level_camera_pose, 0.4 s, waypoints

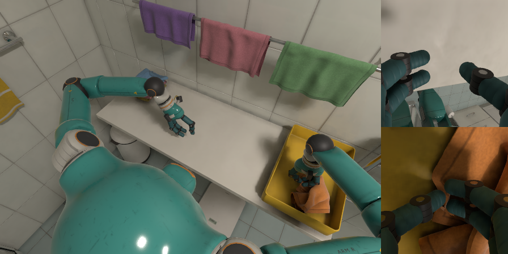R 404 785 337, 14 99 -4, 94 -15 -31, 0, tips 0 -7 142, 12 8 144, -12 9 144. L -31 715 525, 46 87 -19, 80 -49 -35, 30, tips 0 24 146, 12 -23 147, -12 -23 147. Base. Camera 1667, -2 79 61, 100 2 0
R601696334514599496594485469000t500500500i500500500m500500500 L492679381546587481580451465030t500500500i500500500m500500500 B500500500

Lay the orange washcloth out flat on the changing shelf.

Rt500507498i500494499m500492499 Li500501500
